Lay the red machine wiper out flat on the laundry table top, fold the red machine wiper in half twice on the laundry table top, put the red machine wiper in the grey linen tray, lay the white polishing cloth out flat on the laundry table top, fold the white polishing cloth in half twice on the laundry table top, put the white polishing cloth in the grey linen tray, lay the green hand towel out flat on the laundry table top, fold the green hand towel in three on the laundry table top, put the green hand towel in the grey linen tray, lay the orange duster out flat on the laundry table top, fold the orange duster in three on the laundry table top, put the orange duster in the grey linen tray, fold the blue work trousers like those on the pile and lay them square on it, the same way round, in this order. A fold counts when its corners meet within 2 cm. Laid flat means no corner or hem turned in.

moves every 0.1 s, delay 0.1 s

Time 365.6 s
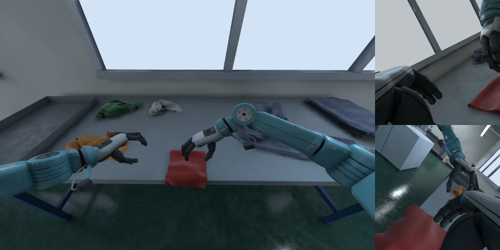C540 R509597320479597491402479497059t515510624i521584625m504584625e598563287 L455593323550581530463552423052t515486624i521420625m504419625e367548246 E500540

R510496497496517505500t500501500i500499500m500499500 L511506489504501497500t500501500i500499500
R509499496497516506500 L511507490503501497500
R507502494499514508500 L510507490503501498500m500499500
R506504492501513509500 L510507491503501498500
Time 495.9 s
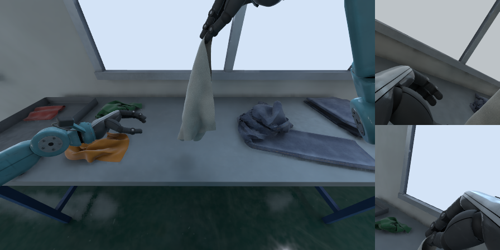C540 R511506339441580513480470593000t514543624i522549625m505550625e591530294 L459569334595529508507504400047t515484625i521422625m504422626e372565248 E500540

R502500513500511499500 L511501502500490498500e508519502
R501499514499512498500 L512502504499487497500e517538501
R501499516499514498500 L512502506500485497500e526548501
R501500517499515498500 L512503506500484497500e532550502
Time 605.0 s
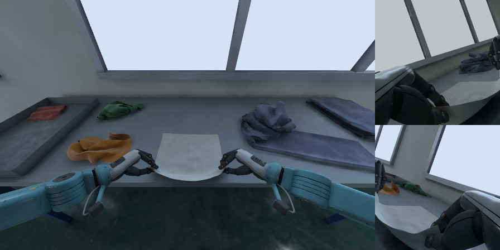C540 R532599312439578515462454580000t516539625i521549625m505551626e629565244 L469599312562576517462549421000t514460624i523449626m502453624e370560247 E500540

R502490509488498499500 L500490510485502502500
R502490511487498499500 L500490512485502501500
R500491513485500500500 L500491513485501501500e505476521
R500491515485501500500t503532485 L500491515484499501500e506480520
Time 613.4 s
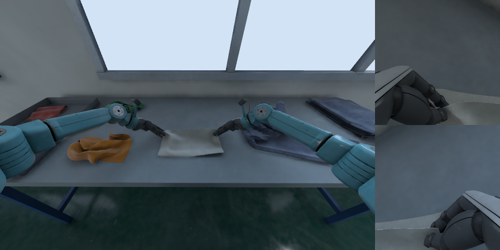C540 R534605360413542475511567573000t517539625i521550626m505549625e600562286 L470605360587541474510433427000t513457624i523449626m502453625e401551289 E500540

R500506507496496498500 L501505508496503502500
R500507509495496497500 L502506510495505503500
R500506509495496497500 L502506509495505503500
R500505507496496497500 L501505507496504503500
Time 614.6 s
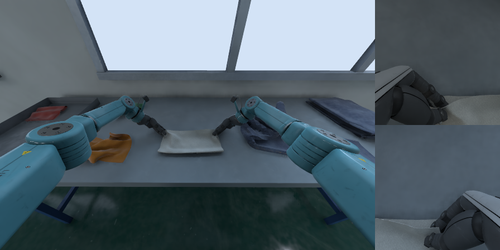C540 R534610365421545458507574566000t517539625i521550626m505549625e577558297 L470609366579544458507426433000t513457624i523449626m502453624e427555299 E500540

hold
hold
hold
hold
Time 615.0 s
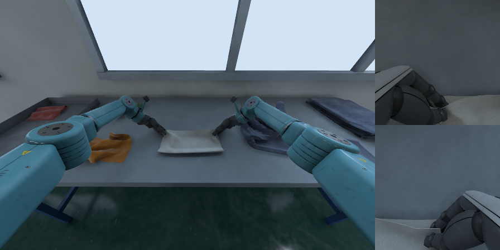C540 R534610365421545458507574567000t517539625i521550626m505549625e577559297 L470609366579544458507426433000t513457624i523449626m502453624e427555299 E500540

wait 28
R500500499t502531485i498480490 L499501497t505475488i495521490m502507496
R500498497500501501500t501523491i499486494m500496497 L499499495t504482493i496514494m502504498
R499496495501501501500t499505497i500501499m499506500 L499498494501499499500t503499498i498500498m501494500
R499495495t498502499i499503500m499504500 L499496494t503502501i499499500m502494501
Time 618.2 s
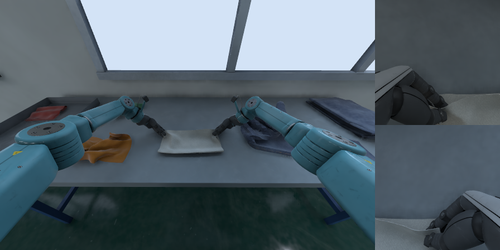C540 R534609364421545459507574567000t517539625i526549625m505552625e582559295 L470609364580545459507426433000t511458623i520448626m503450625e421554297 E500540

R500495496t498495499i495510500m499508500 L499495494t505508501i502493500m501491500
R501496497501501501500t499497500i497506500m500504501 L498495495501499500500t504506501i501495499m501494500e485492496
R506498498502502501500t500492500i498509500m500507501 L494497497502498499500t502509500i500490499m500492500e484493495
R510499500503503501500t500497500i500503500m500502500 L490499500504497499500t500502500i500498500m500498500
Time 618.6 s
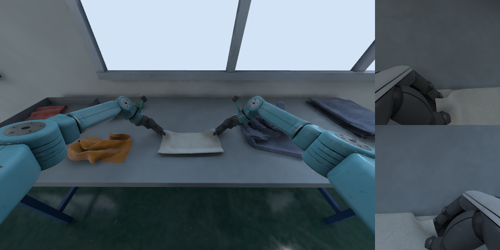C540 R535607363420545461508573568006t515537624i521558625m504558626e586559294 L470607362580545461507427432007t516464624i521443625m504442625e415552296 E500540

R513500501504503501500t500493500i501506500m500506500 L487501502504497499500t499505500i500495500m500495500
R514501501505503502500t500498500i501501500m500502500 L487500502504497498500t499503500i500498500m500497500
R515501501504503502500t500494500i500505500m500506500 L487500501504497498500t499506500i500494500m500494500
R515499501505502501500i500504500 L487499501505498499500
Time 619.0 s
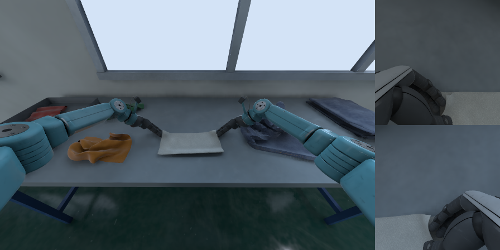C540 R540608363417546467509569572017t515531624i521563625m504563626e592561291 L464607363583545467509431428018t515470624i521437625m504437625e408552293 E500540

R517495500508499498500 L484495501508501502500
R519490498511495496500e519492491 L482491499511505504500t500502500i500498500m500498500
R512486494511491494500t501498500i500502500m500502500 L488487495512508506500t500502500
R502485491510490492500i500502500 L495486491510510508500t500502500i500498500m500498500
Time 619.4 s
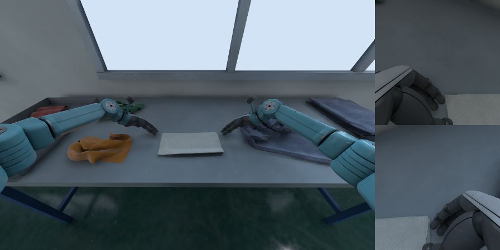C540 R547605363420552470509559580025t515527624i521567625m504567625e599560287 L458605363580552470508441420026t515473624i521433625m504433625e402550290 E500540

R497485490510490492500t500497500i500503500m500503500 L500485490509511509500t500502500i500498500m500498500
R497485490509490492500 L501485490509511509500t500503500i500498500m500498500
R497485489509489492500t500497500i500502500m500503500 L501485490509511508500i500498500m500498500
R496485489509489491500i500502500 L500485489509510508500t500503500i500498500m500498500
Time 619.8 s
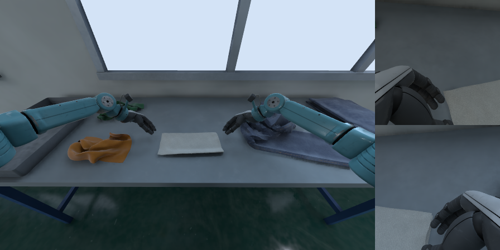C540 R547598358434567467501545589031t515524624i521570625m504570626e606555284 L457598358566567467501455411032t515476624i521430625m504430625e396543287 E500540

R496485489509489491500t500497500i500502500m500502500 L500485489509510508500i500497500m500497500
R496486490509490492500i500502500 L501486490509510508500i500498500m500498500e493483495
R498492493505494495500 L501492493505507505500
hold
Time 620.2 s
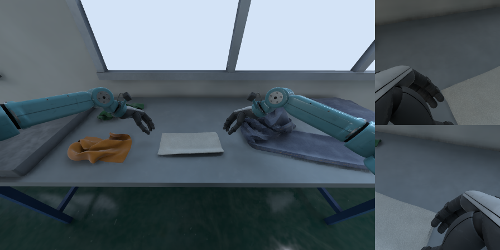C540 R546593354446578468494534594036t515521624i521572625m504572626e609551283 L457593354554578468493466406036t515478624i521427625m504427625e393537284 E500540

L500500500500500500500
hold
hold
R492501501503494498500t500497500i500503500m500503500 L499500497504502501500t501502500i500499500m500499500
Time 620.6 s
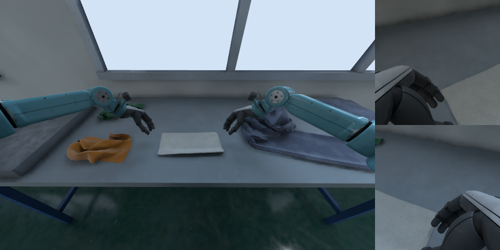C540 R546593354446578468494535594036t515521624i521573625m504572626e609551282 L457593354554578468493466406036t515478624i521427625m504427625e393537284 E500540

R485503501506488496500i500502500 L498501494508504502500i500498500m500498500
R481503501507486495500t500494500i500505500m500506500 L498502492510504502500t500502500
R483503502507486495500t500498500i500502500m500502500e488497509 L499502491510504502500t500502500m500498500
R483503502507486495500t500494500i500506500m500506500 L499501491510505503500i500499500
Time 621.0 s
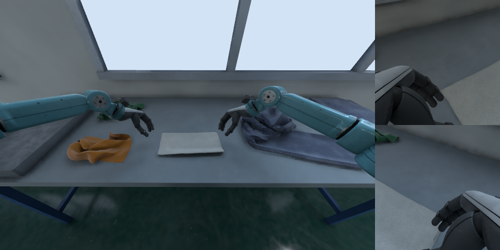C540 R540595354458584466478527594045t515517624i521577625m504577626e604551286 L456594351550583475489478403040t515480624i521426625m504425625e388536280 E500540

R482502501507486495500t500498500i500502500m500502500 L498501492510505503500t500502500i500498500
R483503500507486495500t501493500i500507500m500506500 L498501492510504502500m500499500
R483503501507486495500t501498500i500502500m500501500 L497502491510504502500t500502500m500498500
R483503500507485495500t500494500i500506500m500506500 L498502491510505502500m500499500
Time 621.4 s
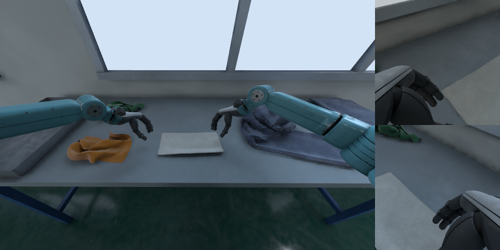C540 R534596355469589467463521590055t515512624i521582626m504582626e600551289 L455594349546587484484490402043t515482624i522424625m504424625e385536277 E500540

R482503499507485495500t500498500i500501500m500502500 L498502492509505502500t500502500i500499500m500498500
R482503500507486495500t500493500i500506500m500507500 L498502492509504502500m500499500
R482503500507486496500t500498500i500502500m500502500 L498502492510504502500i500498500
R482504500507486497500t500493500i500507500m500507500 L498502492510504501500t500501500
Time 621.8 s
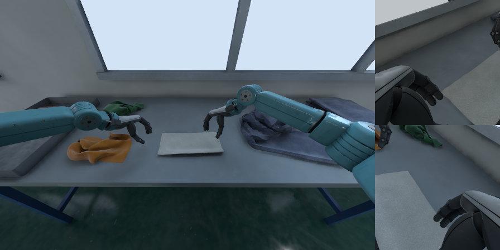C540 R527597355483594471446515582065t515507624i521587626m504587626e594551292 L454595346542590494478504403046t515484624i522423625m504422626e381537273 E500540

R482505500507486498500t500498500i500502500m500502500 L498502492509504500500t500501500m500499500
R482506499507486498500t500494500i500506500m500506500 L498502491508504499500
R482507499507486499500t500497500i500503500m501503500 L497502491508503498500t500501500
R481507499507486499500t500495500i500505500m501505500 L498502491508503498500
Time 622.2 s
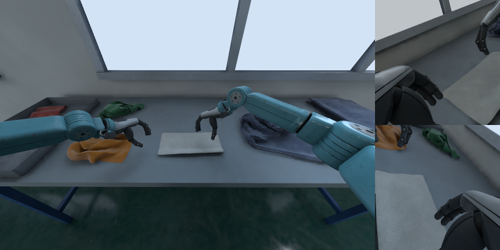C540 R519600355491597478430509571075t515502624i521592626m504592626e589552294 L453596342542591503472517405048t515484624i522422625m504422626e377539268 E500540

R481506498507486499500 L498503491509504499500t500501500i500499500m500499500
R482506498507486499500t500496500i500504500m500504500e488501503 L498503491509504499500
R482507499507486499500t500497500e487501504 L498502490509503498500t500501500i500499500
R481507500508486499500t500496500i500503500m500503500 L498502491508503498500
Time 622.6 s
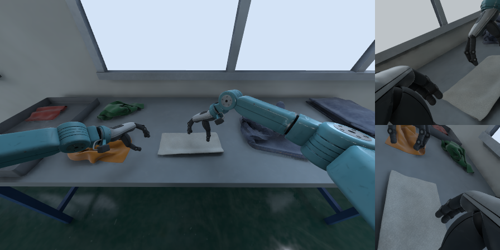C540 R511603355497599488415503553086t515496624i522597626m504597626e582554297 L452597339545588514467531411050t515485624i522421625m504421626e373543261 E500540

R482508499507486499500t500497500i500503500m500503500 L498503491508504498500t500501500i500499500m500499500
R482507499507486499500t500497500i500503500m500503500 L498502492509504498500
R484508499507487499500 L498502492508503499500
R490514500504492499500 L498502495505502499500
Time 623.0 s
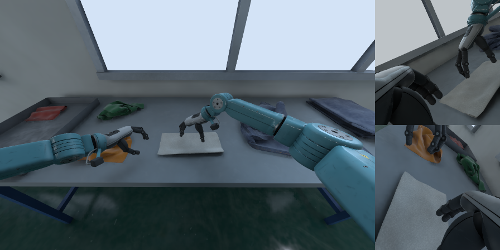C540 R504606355499600497407501537093t515493624i522601626m504600626e577556297 L451598336548585521464541416051t515486624i522420625m504420626e371547257 E500540

R496519500
R500516500 L500500500
R500508500
R500503500501500500500
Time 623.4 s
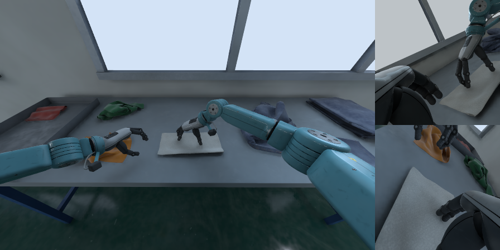C540 R502612355500600499406500533094t515492624i522601626m504601626e574560297 L451598335548584523463544418051t515486624i522420625m504420626e370548255 E500540

R500503500501501500500
R500503499500508500500m500501499
R500503497499515500500
R501502496499519500500m499501500
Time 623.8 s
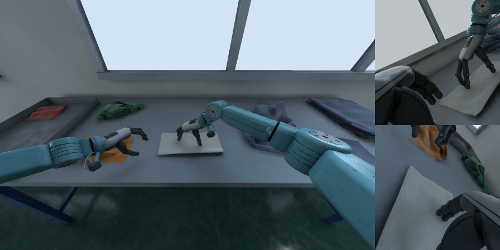C540 R502612355500600500408499540094t515492624i522601626m505601625e575560297 L451598335548584523463544418051t515486624i522420625m504420626e370548255 E500540

R501502496499520499500e510493499
R500502496500521499500i499500500
R500502496500521500500
R501502496499520500500m499498501
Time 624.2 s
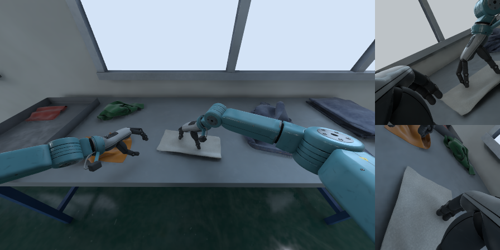C540 R502612353500600501425499567095t515492624i521602626m504603625e580558296 L451598335548584523463544418051t515486624i522420625m504420626e371548255 E500540

R501502497499520499500t501503501m500498501
R500502497500520499500t501507502i500496501m500496501
R499502496500521500500t501509502i500495501
R500502496499521500500m500496500
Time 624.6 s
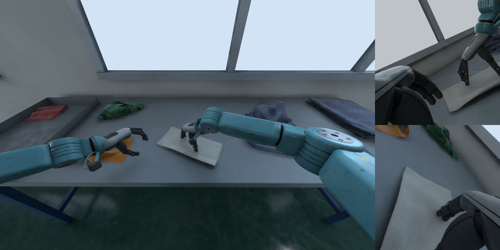C540 R502612352500600501444499583089t515496625i521599626m504601626e580558296 L451598335548584523463544418051t515486624i522420625m504420626e370548255 E500540

R500502496499521500500
R499503496499520499500t501502500
R499503496500520499500t501499500i500501500e489501502
R500503496500520500500t501497499e488501502
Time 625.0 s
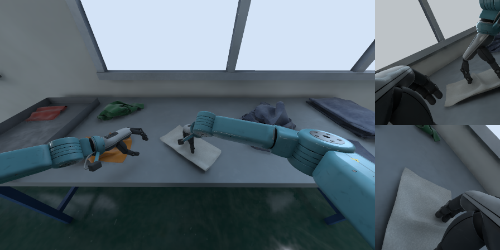C540 R502612350500600500470500595082t515501626i521597627m504599625e577560297 L451598335548584523463544418051t515486624i522420625m504420626e370548255 E500540

R500502496500521500500t501497499i500501499e487502502
R500502496499521500500t501497499i500501499m500501500
R499502496500520500500
R500502497500520499500m500499500
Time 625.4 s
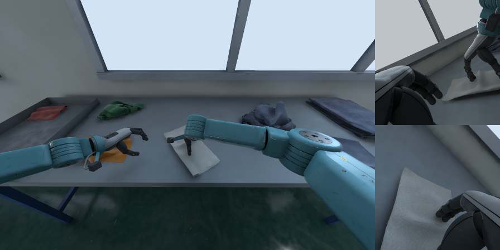C540 R501612348499600500502500600088t515497625i521599626m504600625e570561298 L451598335548584523463544418051t515486624i522420625m504420626e370548255 E500540

R500502497499521499500
R499502496499521500500t500499500
R499502496500519500500
R500502497500512500500
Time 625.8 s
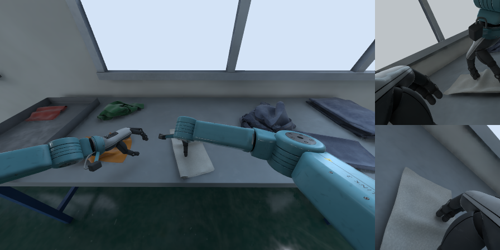C540 R501612347500600500527500596089t515495625i521599626m504599625e564562298 L451598335548584523463544418051t515486624i522420625m504420626e371548255 E500540

hold
hold
hold
R501496499500499500500t500504501i500498501m500498501
R502491499502497501500t501509501i500495501m500496501
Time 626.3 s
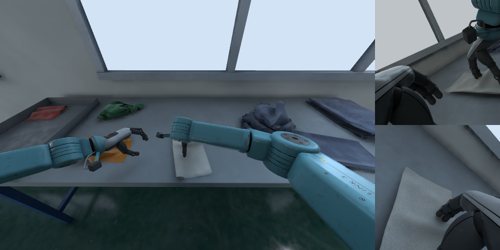C540 R501612347500600500533500594089t515495625i521599626m504599625e562562298 L451598335548584523463544418051t515486624i522420625m504420626e370548255 E500540

R503487500503496501500t501517501i500490501m500494500e511492502
R503487500503495502500t501516501i500490501m500495500e513491502 L502500499t501499500i499501500m500501500
R506490496505491503500t500492499i500504499m500499500 L509501498501501501500
R511494491507487504500t499492498i500502499m500496500 L518502497502502501500t500498500i500502500m500502500
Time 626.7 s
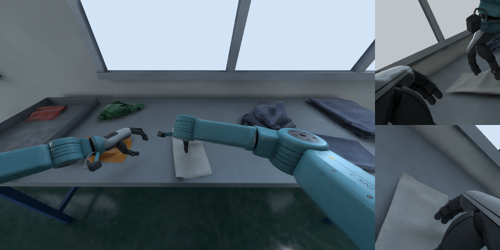C540 R502608347498600504528497596066t516510626i521590627m504594625e566560298 L451598335548584523463544418051t515486624i521420625m504420626e370548255 E500540

R514496489508484504500t499492498i500502499m500495500 L523503496502503501500t500496500i500502500
R513496489508484504500t500502499i500496499 L524504496502503501500t500498500i500502500m500502500
R513496489508484504500i500492500m500495500 L523504496502502501500t500497500i500502500
R513497489508484505500t500505500i500490500m500495500 L523504497502502501500t500493499i500505499m500503499e509510512
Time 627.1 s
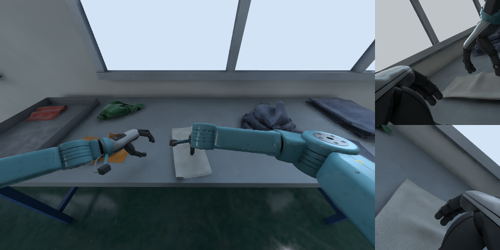C540 R507605342490598515505485599071t515503625i521590626m505589626e585561294 L461599333548585524459545421046t515483624i521423625m504422626e374555259 E500540

R513496490508484505500t500509500i500496500m500495500 L524503497502503501500t500499500i500501500m500501500
R512496490508484505500t500510500i500497500m500495500 L524502498502503501500t500496500i500503500m500503500
R509498490508484505500t500503500i500496500m500495500 L525503497t500502500i500500501m500502500
R505500491507485505500t500503500m500495500 L528503496501501500500t500498500i500502500m500501500
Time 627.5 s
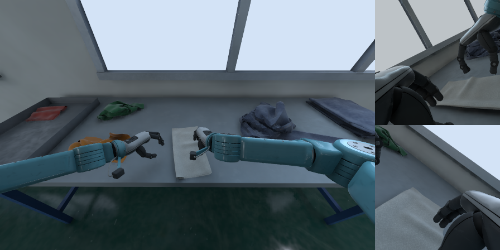C540 R511604339480595523486474596057t515511625i521583626m505583626e596561288 L470601332547585524456547423040t515480624i521425625m504424625e377558263 E500540

R503500492506486505500t500503500i500495500m500495500e521499485 L529503495502501501500t500501500i501500500m500501500
R502501493506486506500i500495500m500495500e519499486 L529503495i500501500m501500500
R502500493506486506500t500504500 L529503495m500501500
R502501492506486506500t500504500i500495500m500496500 L529503495501501500500
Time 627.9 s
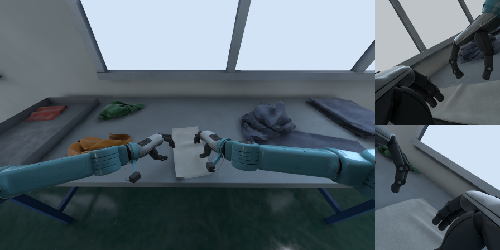C540 R512603335466590526467462586046t515515625i521576626m505576626e608562280 L483602330547585525455548425038t515480624i521427625m504426625e385566270 E500540

R502500492506486506500t500504500 L529503495t500496500i500503500m500501500
R503503493505487505500t500503499i500497499 L526504495501501501500t500499500i500501500m500501500
R502512496503492503500t500508499i500494499m500497499 L516512497501500501500t500497500i500502500m500501500
R500521499t500502500i501500500m499500500 L506520499t500501500i500499500e507512498
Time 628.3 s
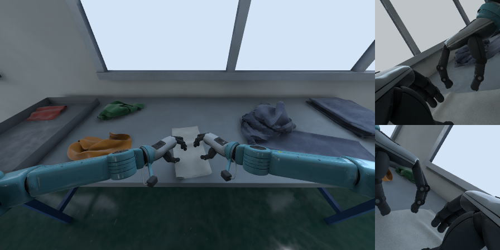C540 R513603332455586526456453576038t515519625i521572626m505573626e613562275 L494603328547585525454548426035t515478624i521429626m504427625e391571274 E500540

R499518500 L501518500
R500510499i500503500m500501500 L499510499
R498504490 L497504493
R495503481500500500500 L494503486
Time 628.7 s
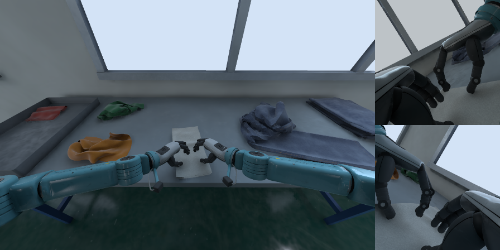C540 R513610332454585526454452575034t516523624i521572625m504572625e612567273 L495610328546585526454549426035t515477624i521428626m504427625e393575274 E500540

R493502476t499496500 L492502483t499504501
R493501476t499494500 L492502482
R493501476 L492502482t499506501
R493501477t499493501e500506497 L493502482t499506501
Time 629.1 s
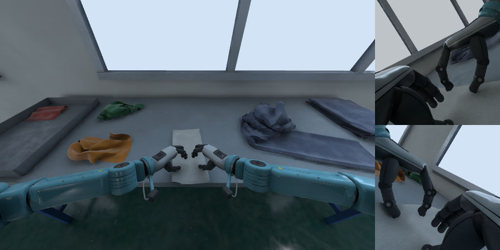C540 R510610323453585526454452575033t515524624i521572625m504572625e613570271 L493610322546585526454549426033t516475624i521428626m504427625e389576269 E500540

R496501485t500494501 L495502488t499507501
R499501494500500500500t500492501i500501500m500501500 L498502495500500499500t499509501i500498500m500499500
R502497497504501503500 L498497498504499496500t499510501
R503492495508502507500t500491501i500502500m500503500 L496492496507498493500t499512501i500498500m500498500
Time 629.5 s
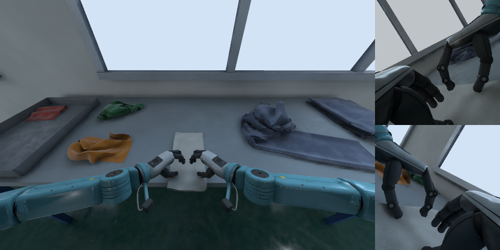C540 R508609317453585526454452574036t515522624i521573625m504573625e613571270 L491609317547584527454549426034t515476624i521427626m504427625e387576266 E500540

R504489494510503509500t499492501i500502500m500502500 L495489494509497492500t499510501m500498500
R503488493510503509500t500498500i500504500m500503500 L496488492510498491500i500498500m500497500
R503493486510503508500t500501499m500503500 L496492485511498492500t500499500i500497500m500497500e496516471
R503497476510503507500t500501499i500504500m500504500 L496496476510497493500t501498499i500496500m500497500
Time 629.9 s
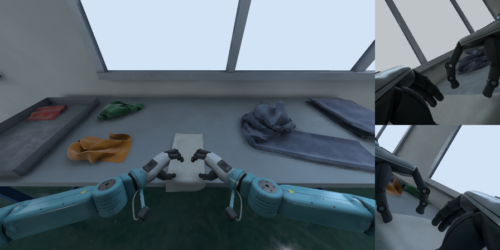C540 R510605315446575538462438569047t515513625i521575625m504575625e615578261 L489605315555575538462562431048t514488625i521425626m504425625e385582257 E500540

R504500471510503506500t500499500i500503500m500504500 L496499471510497494500t501499499i500496500m500496500
R505500470510503505500t500498500i500503500 L495500471510497495500i500497500
R504499471510503505500t500496500i500504500m500504500e503510470 L494500471510497495500t500503500i500496500m500495500
R504500473510503505500t500498500i500503500m500502500e502508473 L495501472510497495500t500502500i500498500m500498500
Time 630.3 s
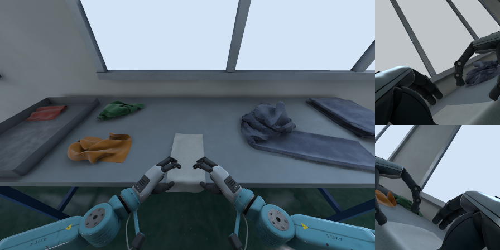C540 R511604304441564550471426561051t515514624i521580625m504580625e617585247 L488604305559563550471574440051t515486624i521421626m504420625e384589241 E500540

R503509481509502505500t500497500i500503500m500503500 L497509481509497496500t500504500i500496500m500497500
R501519491508503503500 L499519492508497497500t500502500i500498500
R500523497507503502500t500497500i500503500m500503500 L500524498507497498500t500503500i500497500m500497500
R499521497506503502500 L500522497507497498500
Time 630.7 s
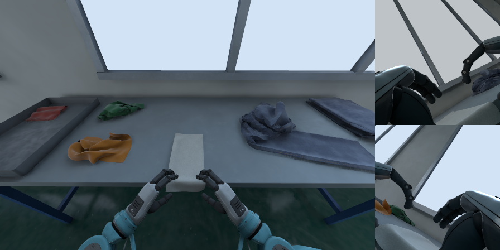C540 R512608297440552561479416550058t515510624i521584625m504584625e615591237 L486608297560552561479584450058t515490624i521417626m504417625e387595225 E500540

R500514498504502501500 L500514497
hold
R500501500
hold
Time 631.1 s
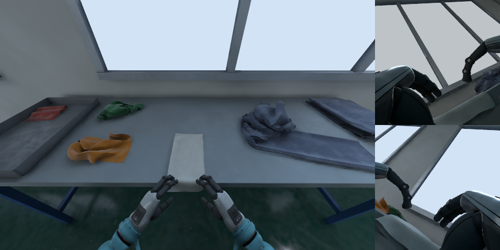C540 R512613296441548565481414547062t515509624i521585625m504585625e614593236 L486613296559548565481586454061t515491624i521415626m504415625e388596225 E500540

hold
hold
R496508511t500498500i500502500m500502500 L500507511t500503500i500497500m500498500
R492515521500499501500t500492500i500508500m500508500 L500513521501500499500t500508500i500492500m500492500
R494512524t500487500i500512500m500513500 L500511524t500513500i500487500m500487500
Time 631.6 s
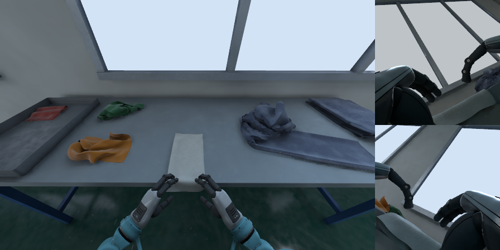C540 R511616300441548565481414547067t515506624i521588625m504588625e611595238 L486616301559547565481587454068t515494624i521411626m504412625e390597228 E500540

R498505520500500500500i500510500 L499504520500500500500
R500501517 L500500517
R501501516 L501500515
R501499511 L500499510
